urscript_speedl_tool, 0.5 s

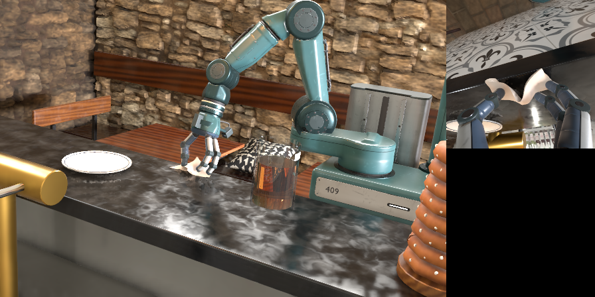R -34 420 1256, -23 93 -30, 73 -4 -68, 52, tips 0 -31 121, 10 43 122, -10 27 122. Camera 435, 2 28 96, 100 -9 0

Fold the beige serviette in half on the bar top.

speedl(in_tool([-0.006, 0.002, -0.013, 0.00, 0.00, 0.00]), a=5)
rq_move(99)
set_thumb([0.000, -0.055, 0.004])
set_index([0.000, 0.000, 0.000])
set_middle([0.000, 0.000, 0.000])
